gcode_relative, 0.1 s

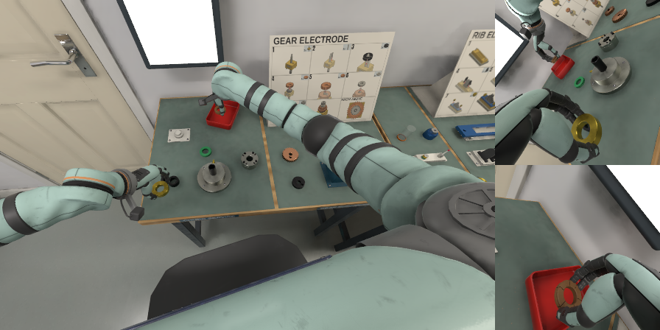R 641 -98 901, -2 0 -100, 100 2 -2, 35, tips 13 14 104, 20 63 105, 5 62 105. L 381 135 909, 0 1 -100, -79 62 1, 38, tips 12 -13 105, 20 -64 105, 5 -64 105. Base. Head -17 56. Camera 91 -20 1427, 48 -17 -86, -30 -96 2

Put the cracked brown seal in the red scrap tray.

T1 G91 G1 X4.8 Y-1.6 Z-7.3 A0.0 B0.0 C-0.5 S20.7
T2 G91 G1 X0.0 Y0.0 Z0.0 A0.0 B0.0 C0.0 S23.8
